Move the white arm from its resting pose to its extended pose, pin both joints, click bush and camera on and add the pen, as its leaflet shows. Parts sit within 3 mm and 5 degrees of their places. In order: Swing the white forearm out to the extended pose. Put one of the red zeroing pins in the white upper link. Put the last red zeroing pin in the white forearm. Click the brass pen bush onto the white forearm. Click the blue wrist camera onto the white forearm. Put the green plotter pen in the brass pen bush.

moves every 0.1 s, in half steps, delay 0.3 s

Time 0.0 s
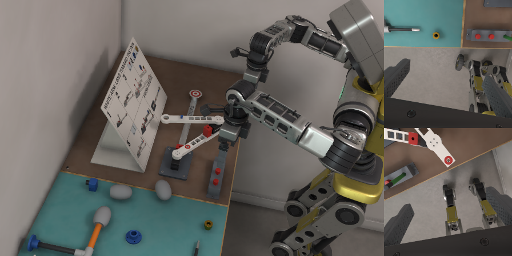C542 R577781602500600500538500592110e616745660 L552765517500600500538500592110e612718478

hold
R498500500501498504500
R492498499503496509500e504486503
R488496500502494513500e507474505
R486496500504492515500e507478505
R486498500505490519500e505486505
R484498501504490521500
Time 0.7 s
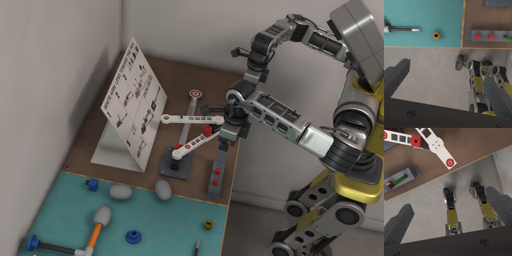C542 R576781602496600501536500593110e616744660 L552765517500600500538500592110e612718478

R484496501504490521500
R482496501504488521500
R482496499504488523500
R482496499506488525500
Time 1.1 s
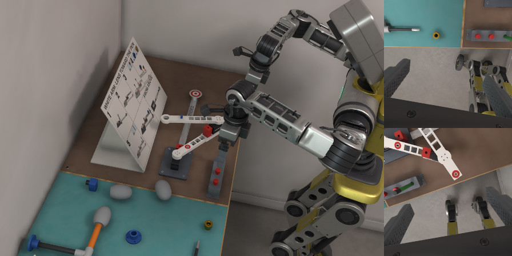C542 R573780602481598504529502596110e618740662 L552765517500600500538500592110e612718478

R482494499506488525500
R480494499506488525500
R480494499504488523500
R482494499504488523500
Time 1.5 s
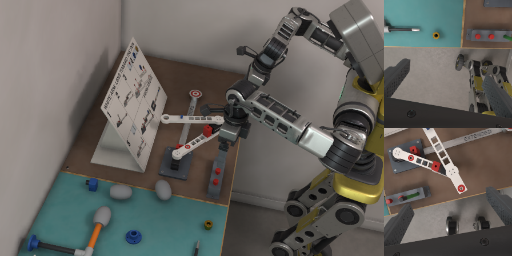C542 R569779602464593505520502598110e619739664 L552765517500600500538500592110e612718478

R482494499506488523500
R482494497506488521500
R484494497505490519500
R486496500503490519500
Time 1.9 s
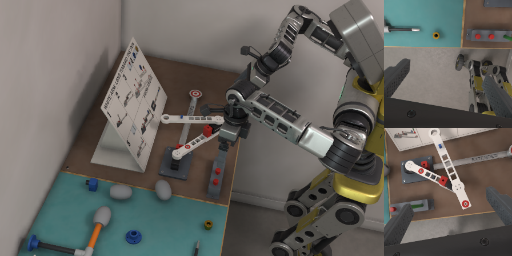C542 R565778602447585505511501599110e620738666 L552765517500600500538500592110e612718478

R488496500503492517500
R490496498504492515500
R492496499
R498498500499498504500
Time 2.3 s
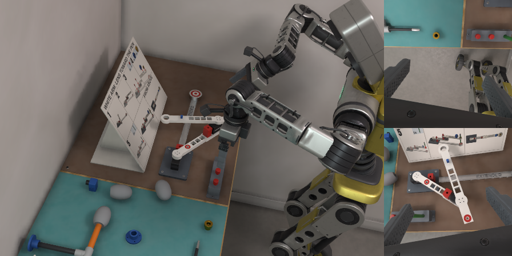C542 R561777601435576503503499600110e621738668 L552765517500600500538500592110e612718478

hold
R500500500
hold
B505500500
